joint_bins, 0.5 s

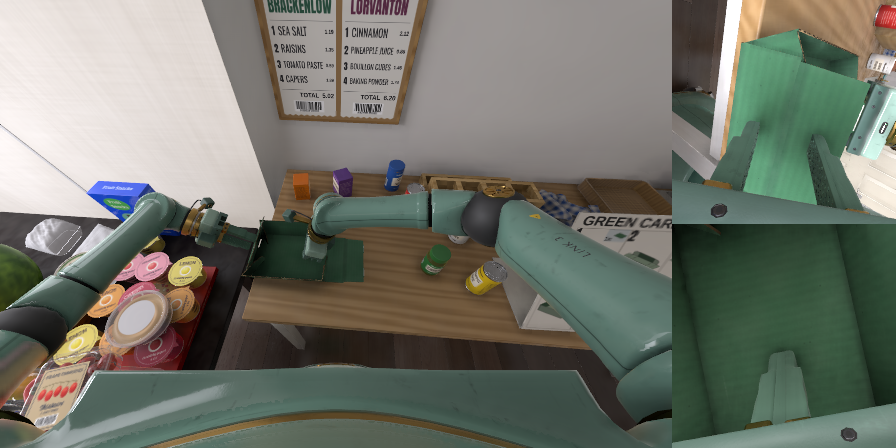R joints 71 6 -102 77 89 -58 4, 430 84 16, 3 37 -93, 100 -6 1, 0. L joints 30 44 -32 76 135 -94 26, 443 239 63, -5 -83 -56, -3 -56 83, 43. Torso joints 383. Base. Head 0 54. Camera 122 0 590, 58 0 -81, 0 -100 0

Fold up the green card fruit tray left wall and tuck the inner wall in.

128 128 128 128 128 128 128 0 127 131 129 129 129 127 128 108 128 128 128 128 128 128
